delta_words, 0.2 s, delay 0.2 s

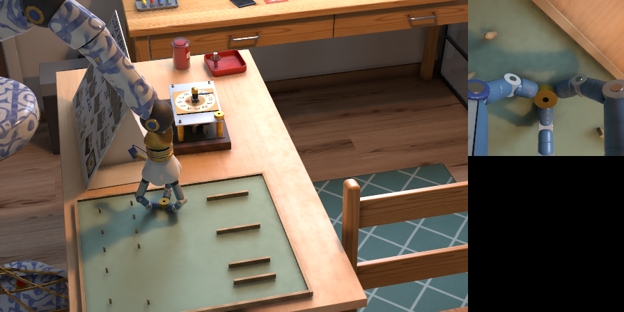R -181 1174 1398, 0 100 0, 94 0 35, 21, tips 0 -19 132, 16 9 132, -16 8 133. Base. Camera 1183, -1 59 80, 100 2 0

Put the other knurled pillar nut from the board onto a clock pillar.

R right 1 up 13 away 1 ccw 3 close 17t500505497i492496495m508496495 B500500500
